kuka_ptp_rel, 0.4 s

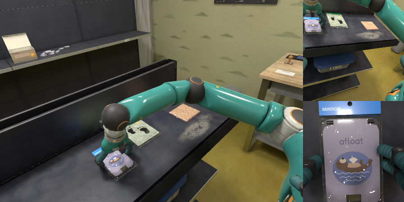R joints 120 52 -81 71 -97 97 -2, 648 -220 1019, 22 -28 -93, -71 -71 5, 78, tips 0 -52 146, 12 40 147, -12 47 147. L joints 82 51 13 137 -77 87 -52, 334 70 1231, 27 -90 -35, -91 -36 20, 126, tips 0 75 145, 12 -74 147, -12 -74 147. Torso joints 415. Camera 476 230 1517, 6 -85 -52, -100 -3 -5

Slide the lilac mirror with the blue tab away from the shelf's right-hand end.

R: PTP_REL {A1 -0.07, A2 -0.17, A3 -0.04, A4 -1.15, A5 -0.16, A6 -0.25, A7 -0.98}
R: GRIP(75.2)
R: SET_thumb({thumb_x 0.0, thumb_y -5.3, thumb_z -0.3})
R: SET_index({index_x 0.0, index_y 2.1, index_z 0.1})
R: SET_middle({middle_x 0.0, middle_y 10.2, middle_z 1.0})
